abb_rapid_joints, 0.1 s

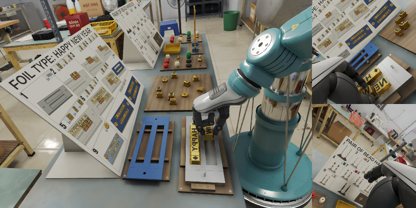R joints 42 8 -35 118 8 -114 38, 464 -89 320, 0 0 -100, 100 0 0, 96, tips 15 -12 123, 21 106 124, 4 106 125. L joints -53 61 1 111 -11 -29 83, 225 455 38, 0 0 -100, -96 -26 0, 5, tips 15 -33 124, 15 -62 125, 6 -45 64. Torso joints 425. Base. Camera 170 821 379, 38 -73 -56, -92 -38 -13
T_ROB_R: MoveAbsJ [41.5,7.9,-34.8,117.8,8.1,-114.4,38.3], vmax, fine, tool0;
T_ROB_R: g_MoveTo 96.0;
T_ROB_R: Set_thumb [15.0,-11.9,123.1];
T_ROB_R: Set_index [21.2,105.6,124.3];
T_ROB_R: Set_middle [4.0,106.2,125.3];
T_ROB_L: MoveAbsJ [-52.7,61.3,0.8,111.5,-10.8,-29.2,83.4], vmax, fine, tool0;
T_ROB_L: g_MoveTo 5.2;
T_ROB_L: Set_thumb [15.1,-33.5,124.3];
T_ROB_L: Set_index [15.3,-62.2,125.1];
T_ROB_L: Set_middle [6.1,-45.1,64.2];
Set_torso [425.5];
Set_base [0.0,0.0,0.0];

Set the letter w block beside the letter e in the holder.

T_ROB_L: MoveAbsJ [-52.5,60.3,0.9,111.3,-12.0,-28.5,83.0], vmax, fine, tool0;
T_ROB_L: g_MoveTo 0.0;
T_ROB_L: Set_thumb [16.3,-39.3,123.0];
T_ROB_L: Set_index [16.6,-56.8,123.8];
T_ROB_L: Set_middle [6.0,-45.1,64.1];
Set_base [-0.2,-0.1,0.0];
